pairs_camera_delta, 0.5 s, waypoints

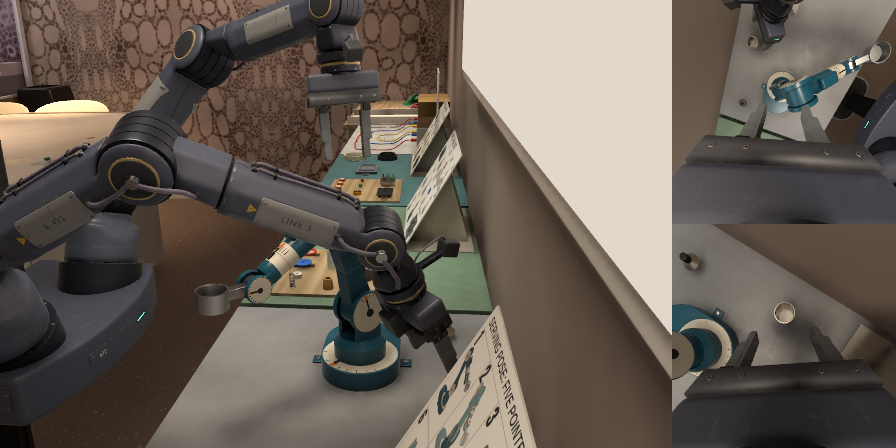R 146 191 939, 40 78 49, 48 27 -83, 75. L 18 -116 999, 9 98 15, -99 10 -12, 50. Base. Camera 1443, -3 -95 -30

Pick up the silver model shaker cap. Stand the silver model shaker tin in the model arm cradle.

R: position x=+43 y=+13 z=+31 rotation rx=+0.5 ry=-3.2 rz=-5.0 | L: position x=+91 y=+18 z=+76 rotation rx=-1.9 ry=-20.4 rz=-7.1 | base forward=+0 left=+0 turn_left=+0.0
